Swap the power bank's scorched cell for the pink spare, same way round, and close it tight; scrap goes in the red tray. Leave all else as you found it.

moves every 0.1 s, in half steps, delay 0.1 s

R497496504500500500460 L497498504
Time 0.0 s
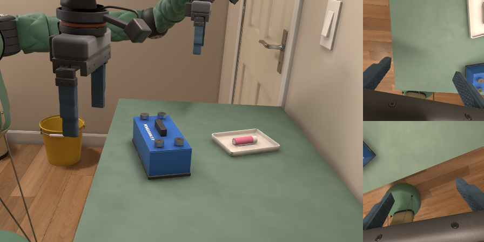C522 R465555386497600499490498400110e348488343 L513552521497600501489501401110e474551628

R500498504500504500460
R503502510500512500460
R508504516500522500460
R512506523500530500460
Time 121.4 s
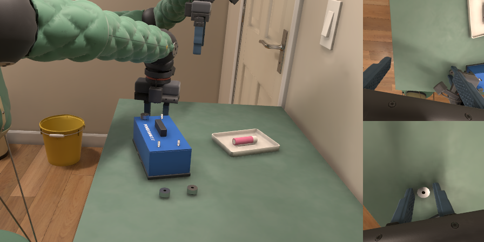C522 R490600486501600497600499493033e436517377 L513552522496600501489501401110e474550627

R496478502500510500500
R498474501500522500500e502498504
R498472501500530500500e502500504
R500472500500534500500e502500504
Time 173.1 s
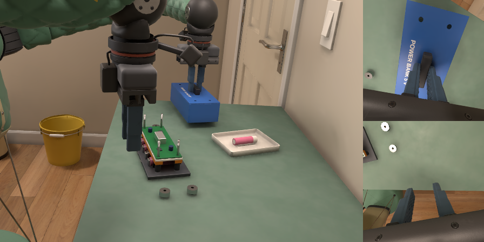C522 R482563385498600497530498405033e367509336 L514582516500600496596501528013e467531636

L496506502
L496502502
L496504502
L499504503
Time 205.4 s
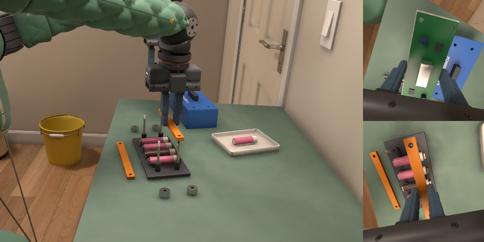C522 R500580449502600498595499530015e410498363 L491571518500600497596501529057e461524642

R509478504
R523482511
R538492514
R547502517
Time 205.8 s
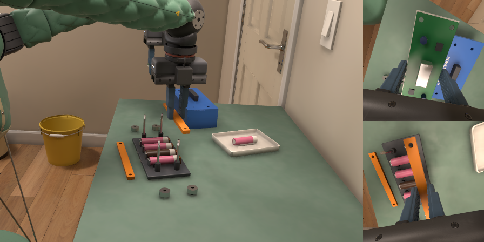C522 R504577450502600498595499530015e412498365 L491571518500600497596501529057e461524642

R548512516
R538524512
R524538508
R512546505
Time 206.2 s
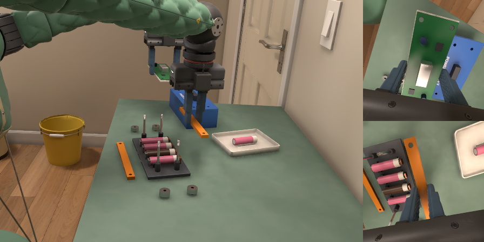C522 R513582453502600498595499530015e419499371 L491571518500600497596501529057e461524642

R505550502
R500552500e528534502
R496552500e525536501
R496542500
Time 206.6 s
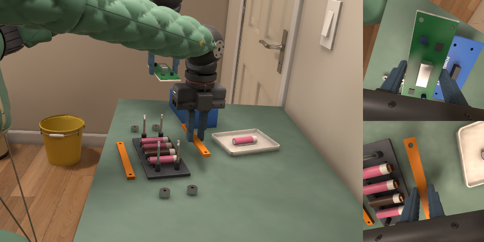C522 R515595454502600498595499530015e424505371 L491571518500600497596501529057e461524642

R497528499
R498514501
R498508501
R498506501
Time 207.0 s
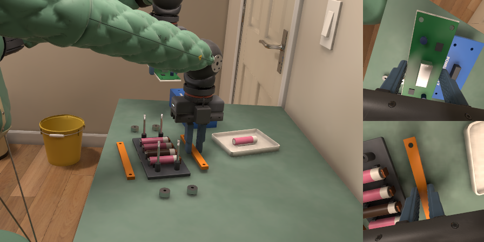C522 R515599454502600498595499530015e425506371 L491571518500600497596501529057e461524642

R498504501
hold
R497498499
hold
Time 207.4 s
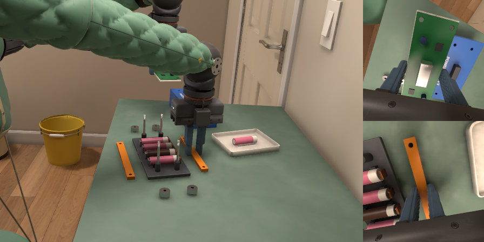C522 R515601454502600498595499530015e425507371 L491571518500600497596501529057e461524642

hold
R498496501500500500515
R498496501500500500513
hold
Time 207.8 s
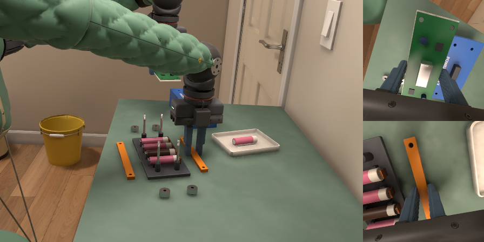C522 R514600454502600498595499530027e425507371 L491571518500600497596501529057e461524642

hold
hold
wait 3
R498480501
R498466501500502500493
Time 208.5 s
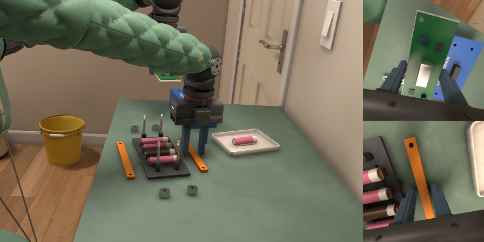C522 R514600454502600498595499530028e425507371 L491571518500600497596501529057e461524642

R498466501499508498500
R498476501500516500500
R498476501500526500500
R500472500500534500500
